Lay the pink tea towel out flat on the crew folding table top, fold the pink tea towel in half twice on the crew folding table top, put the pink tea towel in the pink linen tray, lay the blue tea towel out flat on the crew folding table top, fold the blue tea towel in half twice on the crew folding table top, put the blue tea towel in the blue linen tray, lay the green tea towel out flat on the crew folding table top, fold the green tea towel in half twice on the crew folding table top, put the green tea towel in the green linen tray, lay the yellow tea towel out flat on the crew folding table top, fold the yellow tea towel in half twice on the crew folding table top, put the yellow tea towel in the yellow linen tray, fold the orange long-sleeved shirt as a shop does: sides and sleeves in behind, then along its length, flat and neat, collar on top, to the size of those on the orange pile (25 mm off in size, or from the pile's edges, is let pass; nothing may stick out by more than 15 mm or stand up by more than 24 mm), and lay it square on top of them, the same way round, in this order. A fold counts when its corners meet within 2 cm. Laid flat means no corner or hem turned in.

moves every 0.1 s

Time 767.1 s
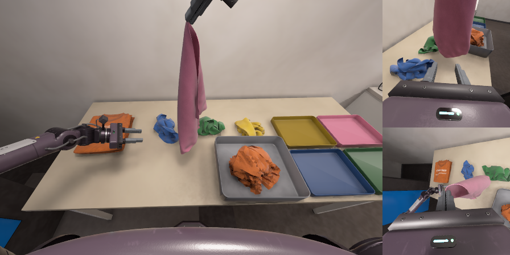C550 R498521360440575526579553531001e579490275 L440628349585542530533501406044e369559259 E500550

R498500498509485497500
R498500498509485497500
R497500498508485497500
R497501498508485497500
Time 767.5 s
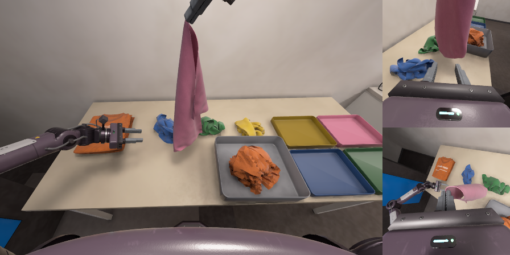C550 R498521360437575522572544554001e579490275 L440628349585542530533501406044e369559259 E500550

R497501498509485497500
R498500499509486497500
R498500499508487497500
R498500499505490498500
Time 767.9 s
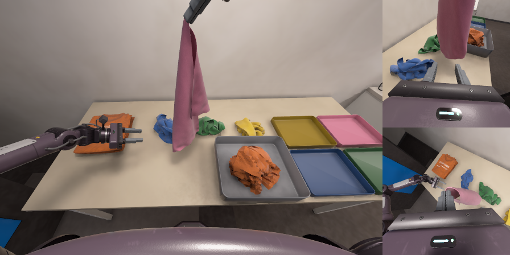C550 R497521360437575519561534571001e578490275 L440628349585542530533501406044e369559259 E500550

R498501498503494499500
R498501499
hold
hold
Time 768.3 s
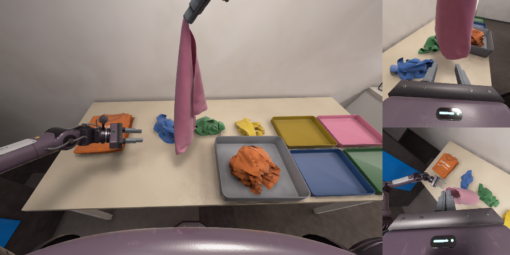C550 R497521360436575517558532575001e577490276 L440628349585542530533501406044e369559259 E500550

hold
hold
hold
hold
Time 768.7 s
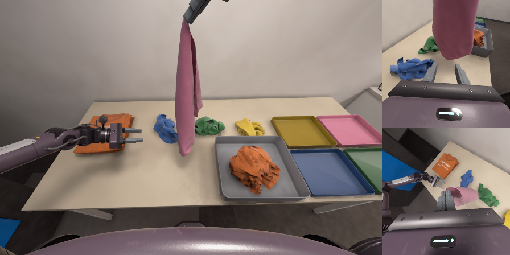C550 R497521360436575517558532575001e577490276 L440628349585542530533501406044e369559259 E500550

hold
hold
hold
hold
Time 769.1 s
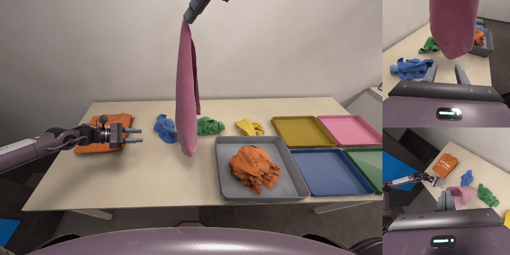C550 R497521360436575517558532575001e577490276 L440628349585542530533501406044e369559259 E500550

hold
hold
hold
hold
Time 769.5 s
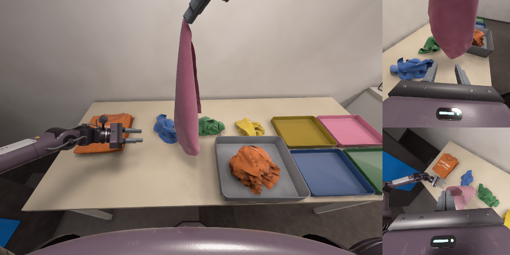C550 R497521360436575517558532575001e577490276 L440628349585542530533501406044e369559259 E500550

hold
hold
hold
hold
